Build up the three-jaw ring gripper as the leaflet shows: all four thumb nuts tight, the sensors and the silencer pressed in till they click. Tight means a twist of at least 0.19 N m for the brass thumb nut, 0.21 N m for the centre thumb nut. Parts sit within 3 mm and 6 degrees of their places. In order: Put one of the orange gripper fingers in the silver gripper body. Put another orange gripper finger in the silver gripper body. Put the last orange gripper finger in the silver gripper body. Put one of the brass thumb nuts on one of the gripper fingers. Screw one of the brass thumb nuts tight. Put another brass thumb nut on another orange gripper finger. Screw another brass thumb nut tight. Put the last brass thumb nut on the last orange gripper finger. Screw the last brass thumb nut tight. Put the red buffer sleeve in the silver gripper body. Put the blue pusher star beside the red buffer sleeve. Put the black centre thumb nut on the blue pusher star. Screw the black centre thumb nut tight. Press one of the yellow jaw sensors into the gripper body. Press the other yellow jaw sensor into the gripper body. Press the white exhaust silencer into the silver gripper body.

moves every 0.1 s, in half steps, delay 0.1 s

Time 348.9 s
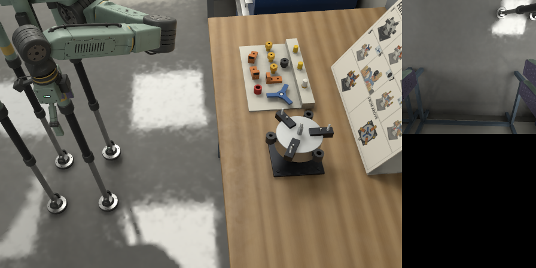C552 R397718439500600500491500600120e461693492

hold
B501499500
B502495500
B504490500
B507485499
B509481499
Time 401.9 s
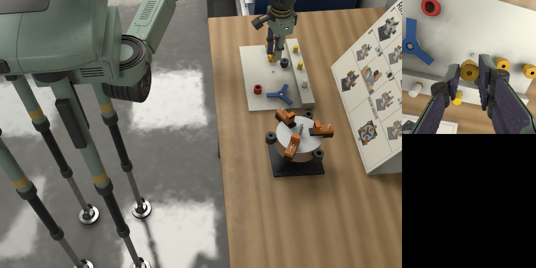C552 R547725507500600500467500594023e467686545

R495444409500446500500e527442466
R494452401500444500500e530440461
R494452401500444500500e529440457
R495454406498446500500e536460460
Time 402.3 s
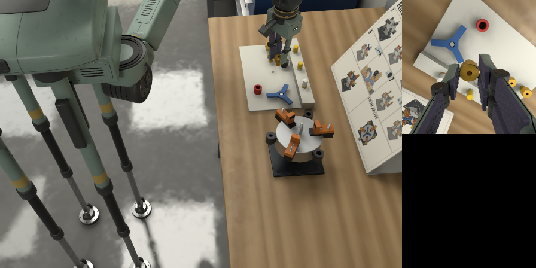C552 R546714488500600501434499575023e473674538

R496452404498446500500e546476462
R496456402498444500500e556490460
R495460399498444500500e554482453
R493470397500444500500e556488450
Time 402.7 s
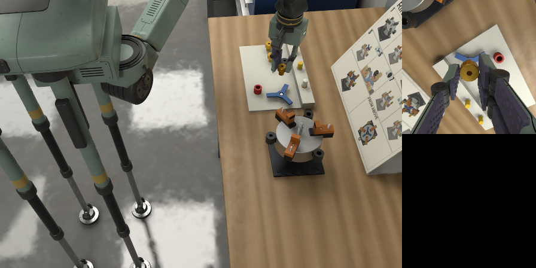C552 R546704468500600500410500544023e482667530

R493480397500446500500e559494448
R495506409498454500500e555510455
R496526424498464500500
R497540453498478500500
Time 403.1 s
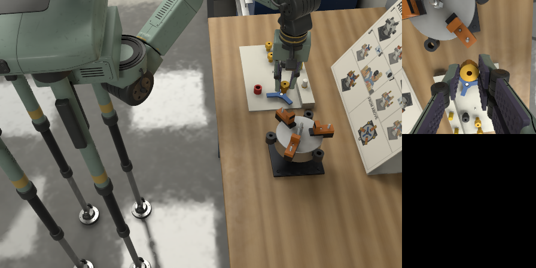C552 R545702448500600500401500510023e493666520

R500538478
R501524496
R500510500
hold
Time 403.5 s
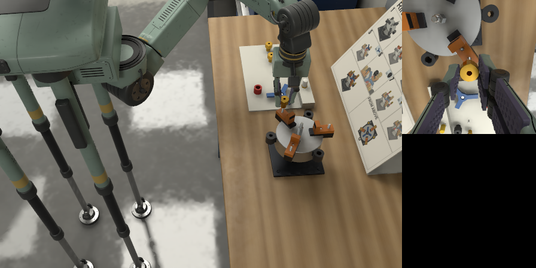C552 R545709444500600500400500504023e497668518

hold
R502508500
R500518500
R500522500
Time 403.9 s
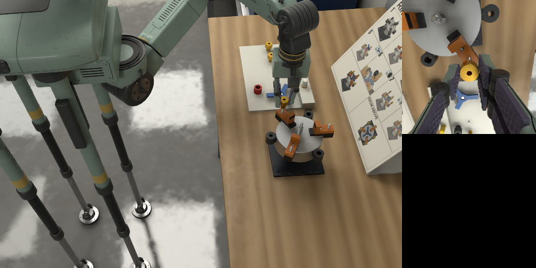C552 R545710444500600500400500504023e497668518

R500520500
R500512500
hold
hold
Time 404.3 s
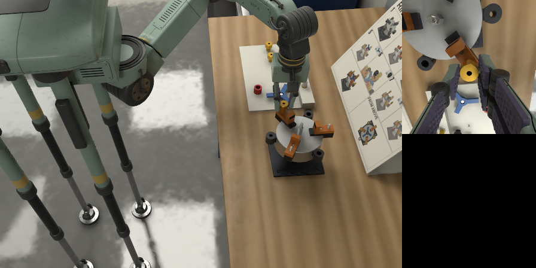C552 R545713444500600500400500504023e497670519

R500500500502544500500
R500500500502588500500e522534500
R500500500500612500500
R498500500500612500500e522542500
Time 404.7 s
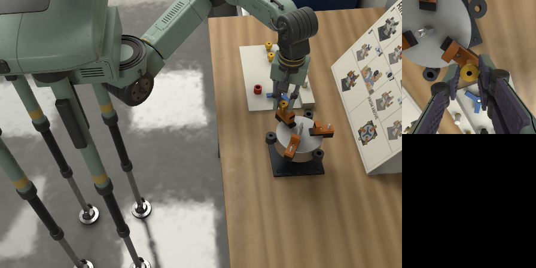C552 R545713443500600500409500542023e500674519

R498500500500614500500e513522498
R498500502500616502500e506512499
R498500502500614502500e500500500
R498500502500614500500e500502500
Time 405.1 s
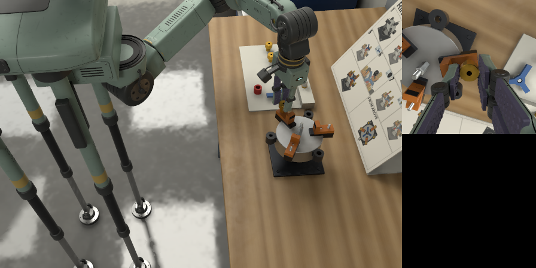C552 R545713443500600500468500595023e503679519

R498500502500612500500e498498502
R498500502500612500500e500500500
R500500502502614500500e496492501
R500500502502612500500e502502498
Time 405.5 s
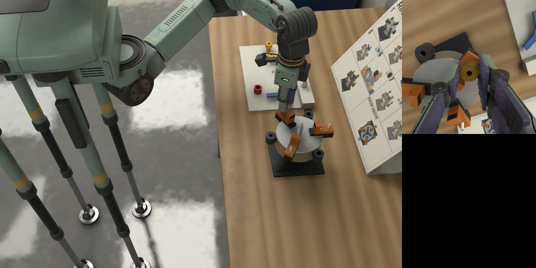C552 R545713443500600500545500589023e502679519

R500500502500614500500e498496500
R500500502500616500500e502504500
R500500502500612500500e498496500
R500500502502612500500e502504498
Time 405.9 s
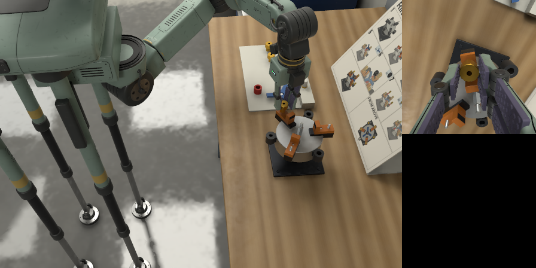C552 R545713443500600500596500529023e502679519

R500500502500614500500e498496500
R500500502500614500500e502504500
R500500502500612500500e498496502
R502500502500612500500e504506499
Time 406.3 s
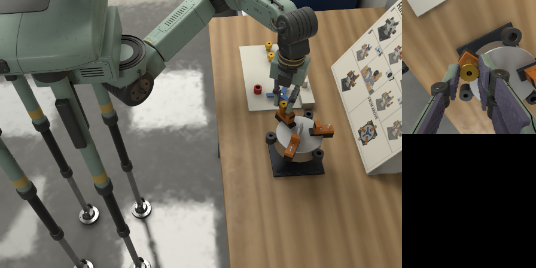C552 R545713444500600500588500452023e502679519

R502500502500614500500e498498502
R502500502500614500500e498498500
R502500502500612500500e496492501
R502500502500614500500e500502502
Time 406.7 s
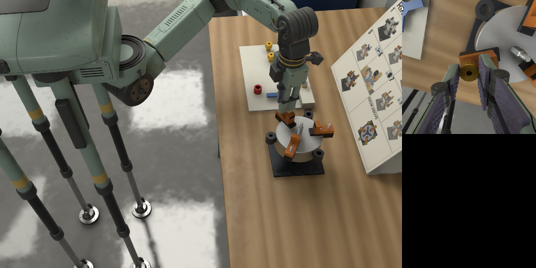C552 R545713444500600500525500403023e502679519

R500500500500612500500e500498500
R500498500500606500500e504508499
R500498500500570500500
R500498502500528500500
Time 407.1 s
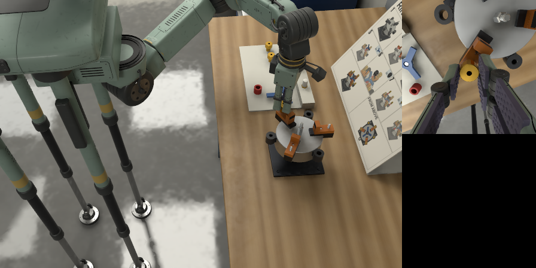C552 R545713444500600500452500412023e503679519

hold
hold
R500500500500500500510
R500500500500500500508
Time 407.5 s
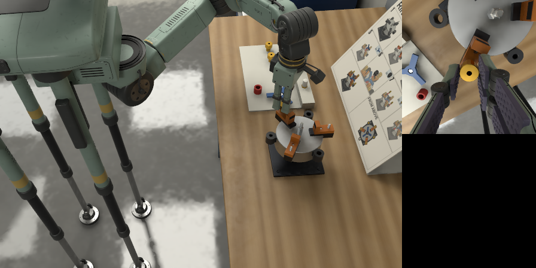C552 R545713444500600500448500415023e503681519

hold
hold
R500500500500492500500
R500498500500454500500e489482502
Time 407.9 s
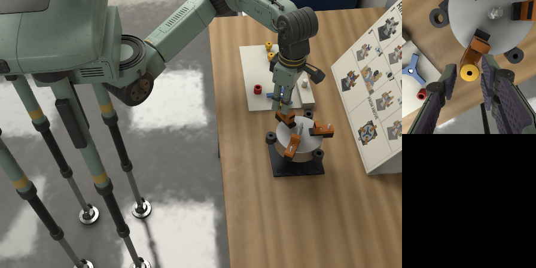C552 R545713444500600500448500415031e503681519

R500498500500412500500e479464504
R500498502500388500500
R500498502500384500500e473454501
R500500500500380500500e480466498
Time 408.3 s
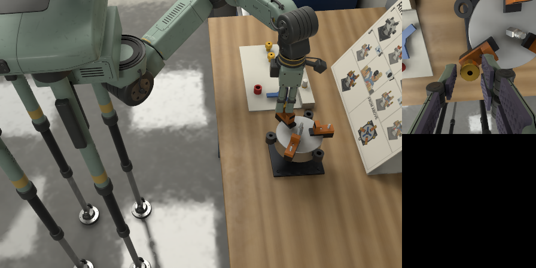C552 R545713444500600500507500400031e500675519

R500500500500382500500e488480500
R500500500500382500500e500500500
R500500500500382500500e500500500
R498500498500382500500e502502500
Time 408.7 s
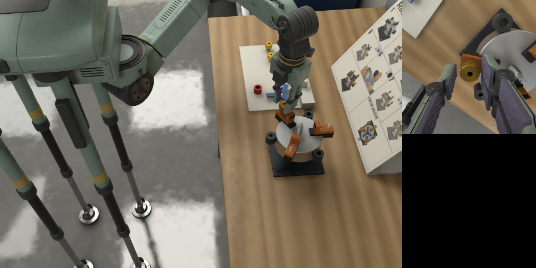C552 R545713444500600500578500438031e498670519

R500500500500382500500e502502500
R500500500500384500500e500500500
R500500500500382500500e502504500
R500500500500382500500e500498498
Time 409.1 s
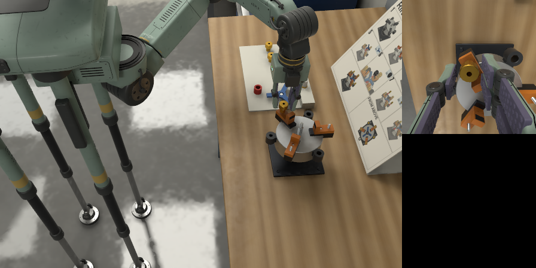C552 R545713444500600500599500516031e498671519

R500500498500382500500e502502498
R500500500500384500500e502504498
R500500498500382500500e500498498
R500500500500384500500e502502498
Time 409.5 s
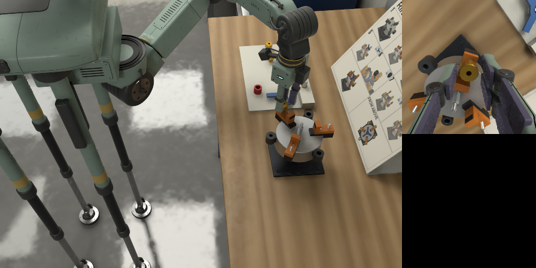C552 R545713444500600500554500584031e498671519

R500500500500384500500e500500500
R500500500500382500500e502502500
R500500500500380500500e502502500
R500500500500382500500e500500500
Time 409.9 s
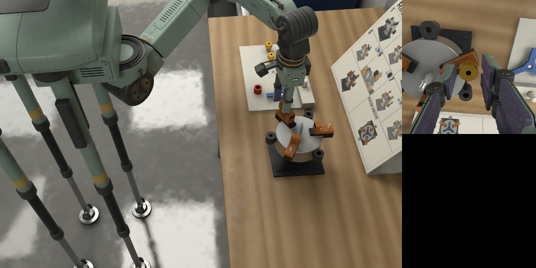C552 R545713444500600500474500597031e498671519

R500500500500384500500e498496500
R500500500500382500500e494490499
R500500500500384500500e500500500
R502500500500382500500
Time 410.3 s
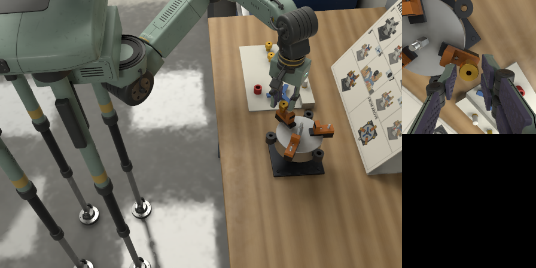C552 R545713444500600500411500546031e498670518

R502500500500390500500
R500500500500430500500
hold
R500500500500496500500
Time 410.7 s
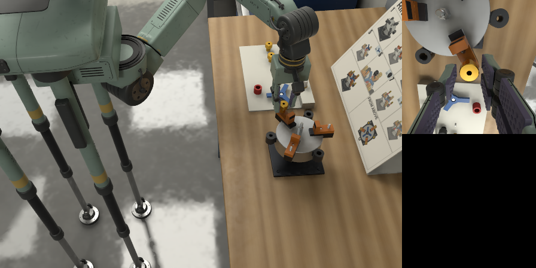C552 R545713443500600500401500486031e496666518

R500500502500500500483
hold
R500500500
hold
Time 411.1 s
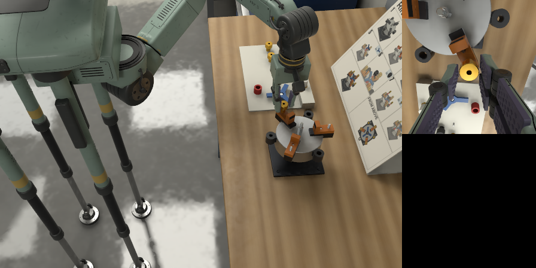C552 R545713444500600500401500485024e495666518

hold
hold
hold
hold
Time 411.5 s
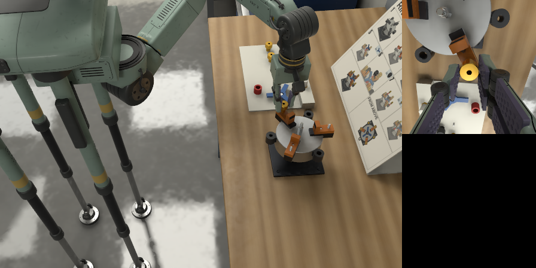C552 R545713444500600500401500485023e495666518

R500500500500508500500
R500500500500546500500
R500500500500588500500
R500500498500612500500e528550505
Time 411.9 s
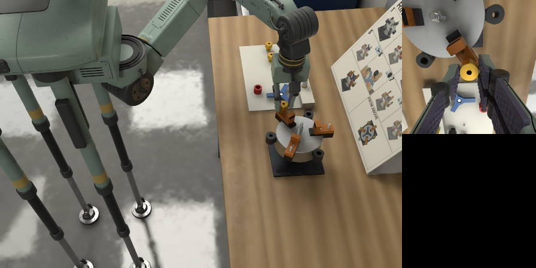C552 R545713444500600500400500507023e496668518

R498500498500616500500
R498500500498616502500e524546501
R498500500500618502500e512526500
R498500500500620502500e506512499
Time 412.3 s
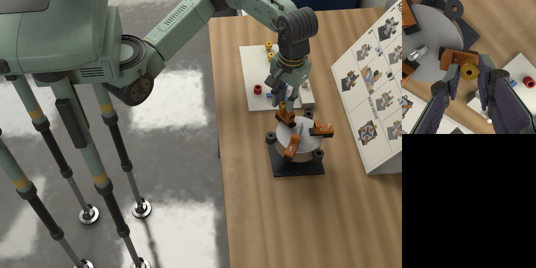C552 R545713444500600500437500578023e502678519

R498500500500618500500e498496502
R498500502500618500500e502504500
R498500502500620500500e498498502
R498500502500618502500e502506500
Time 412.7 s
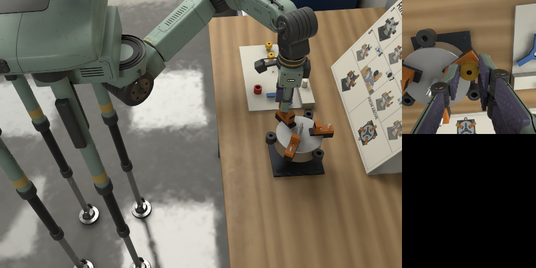C552 R545713443500600500516500599023e503679519

R498500502500616502500e498498502
R498500502500618500500e500500500
R497500504500618500500e496494501
R499500504500618500500e500502500
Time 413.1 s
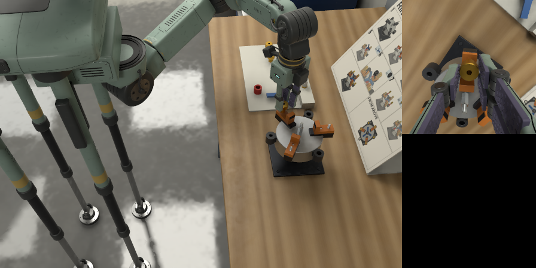C552 R545713443500600500584500555023e503679519

R499500504502620500500e500498498
R499500504502620500500e498494500
R499500504500616500500e500500500
R501500504500620500500e498498502
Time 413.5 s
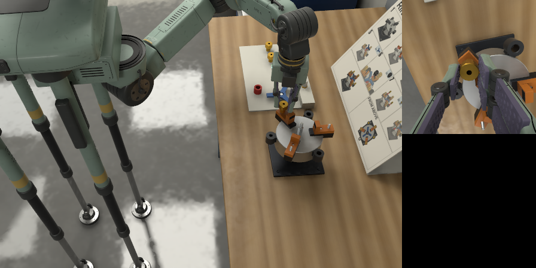C552 R544713443500600500597500474023e502679519

R501500504500618500500e500502500
R502500502500616498500e500500500
R502500502500618498500e500500500
R502500502500620498500e496492501
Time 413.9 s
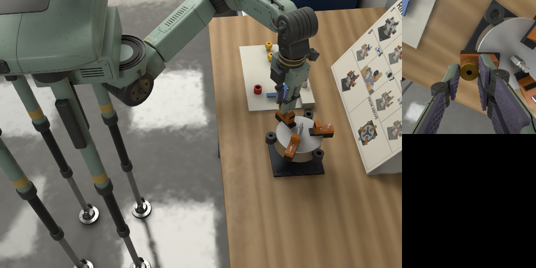C552 R544713443500600500545500411023e503680519

R502500502500616500500e500500500
R502500502500618500500e498498502
R502500500500612500500e502506500
R502500500500572500500
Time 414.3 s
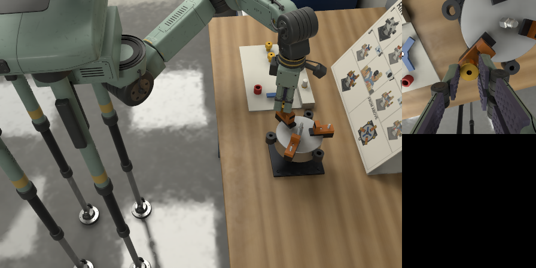C552 R544713444500600500464500407023e503679519

hold
hold
hold
R502500500500500500510
R502500500500500498508
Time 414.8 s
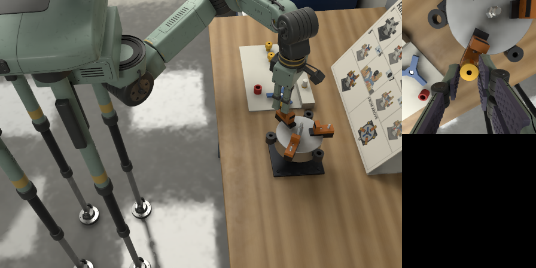C552 R545713444499600500445500416023e503681519

hold
hold
R500500500500474500500
R500500500500430500500e483470503
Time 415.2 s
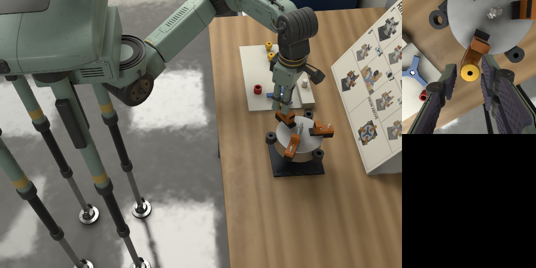C552 R545713444500600500445500417031e503681519

R500498500500396500500
R498498502500384500500e471450501
R498500500498382500500
R500500500498382500500e487480502
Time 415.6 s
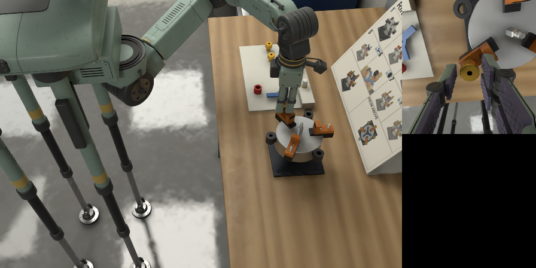C552 R545713444500600501504501400031e499673519

R500500500500384500500e502504502
R500500500500382500500e502502500
R498500500500380500500e502504500
R498498500500380500500
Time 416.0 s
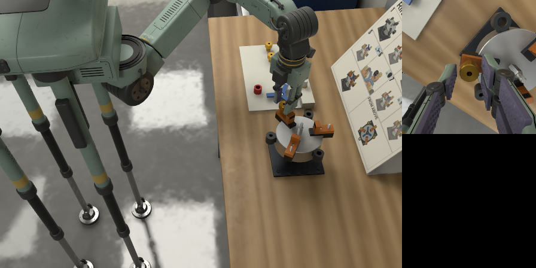C552 R545713444500600500576500435031e498671519

R500500500500382500500e498498500
R500500500500384500500e500500500
R500500500500380500500e500502500
R500500500500382500500e502502500
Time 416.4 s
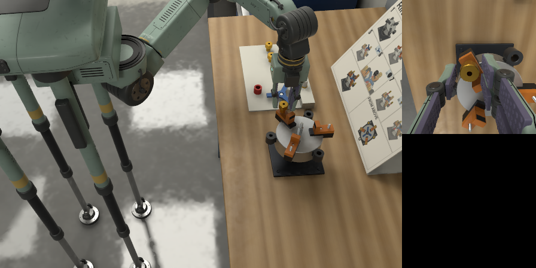C552 R544713444500600500599500514031e498671519

R500500500500380500500e500498500
R500500498500382500500e502502500
R500500498500384500500e500500498
R500500498500380500500e500500500
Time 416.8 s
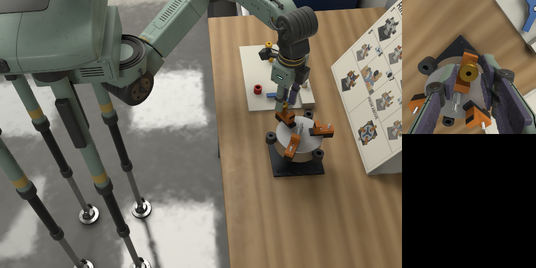C552 R544713444500600500556500583031e498670519

R500500500500380500500e502502500
R500500500500382500500e498498500
R502500500500384500500e500502500
R502500500500384500500e500502500
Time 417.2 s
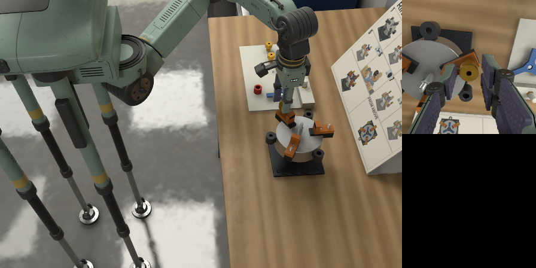C552 R544713443500600500475500597031e498670518

R500500500500382500500e500500500
R500500500500384500500e502504500
R500500500500382500500e496494501
R500500500500384500500
